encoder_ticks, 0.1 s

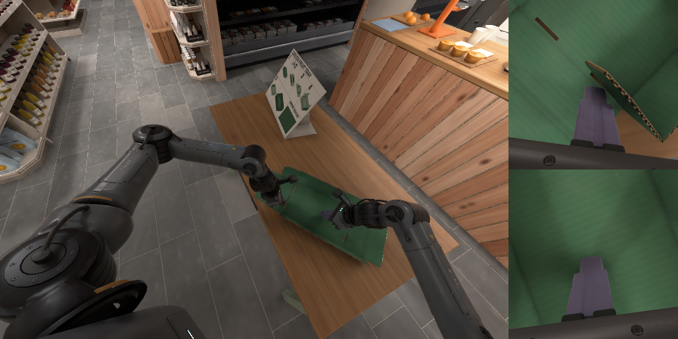R joints 66 19 -74 65 -70 -5 -140, 567 -25 19, 1 42 -91, 100 -3 0, 0. L joints 66 48 -83 109 -59 -24 -85, 491 143 38, 30 -29 -91, -70 -71 0, 0. Torso joints 386. Base. Camera 212 46 706, 40 36 -84, 66 -75 0
2797,2261,1209,2793,1252,1989,455,0,2795,2594,1106,3292,1381,1780,1082,0,386,0,0,2048

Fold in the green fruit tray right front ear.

2791,2258,1205,2787,1262,1984,450,0,2823,2608,1121,3247,1366,1850,1016,1,386,0,0,2048
